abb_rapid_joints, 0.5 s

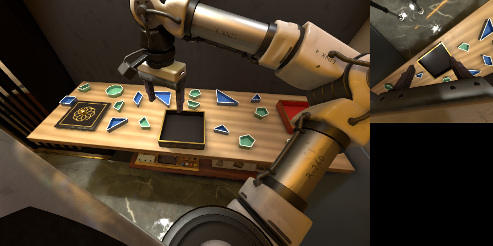R joints 24 114 -63 116 -56 101 -78, 509 244 270, 0 0 -100, 3 100 0, 86. Torso joints 605. Base. Head 28 48. Camera 239 37 555, 59 32 -74, 47 -88 0
MoveAbsJ [24.4,114.1,-63.3,116.2,-56.1,100.9,-77.6], vmax, fine, tool0;
g_MoveTo 85.7;
Set_torso [605.0];
Set_base [0.0,0.0,0.0];
Set_head [28.1,48.1];

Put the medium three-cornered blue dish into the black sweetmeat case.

MoveAbsJ [6.7,111.4,-76.1,108.6,-65.1,95.3,-66.7], vmax, fine, tool0;
g_MoveTo 14.9;
